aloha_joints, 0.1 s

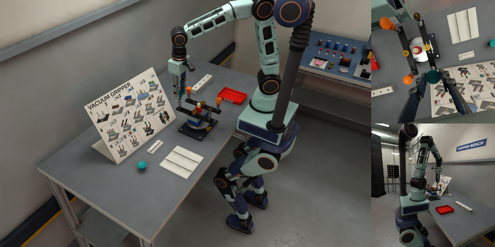R joints -28 10 12 103 -2 67 40, 370 265 1065, 0 0 -100, 0 100 0, 39. Torso joints 330. Base. Camera -275 1211 1857, 41 -63 -65, -84 -54 0
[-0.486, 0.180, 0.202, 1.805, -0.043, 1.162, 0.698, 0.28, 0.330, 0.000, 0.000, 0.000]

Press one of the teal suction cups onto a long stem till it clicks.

[-0.486, 0.182, 0.202, 1.811, -0.044, 1.154, 0.699, 0.21, 0.330, 0.000, 0.000, 0.000]
